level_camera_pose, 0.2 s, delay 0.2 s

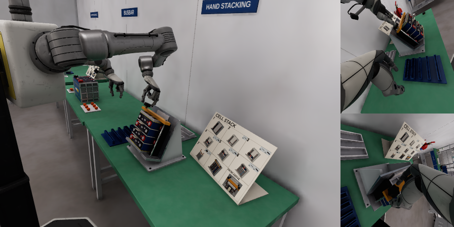R -103 391 1119, -34 91 -24, 87 21 -45, 30, tips 13 19 134, 17 83 135, 7 47 80, -11 43 71. L -342 430 1333, 0 100 -1, -92 0 38, 31, tips 13 -18 134, 17 -84 135, 6 -47 80, -11 -44 72. Base. Camera 682, 3 38 93, 100 -7 0
R474598530466591476587521455030t500500500i500500500m500500500r500500500 L415608583500600499408500538031t500500500i500500500m500500500r500500500 B500500500

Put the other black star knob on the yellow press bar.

R481590526466591475592526470030r500500499 L415608583499600500408500538032t500501500i500500499r500500499
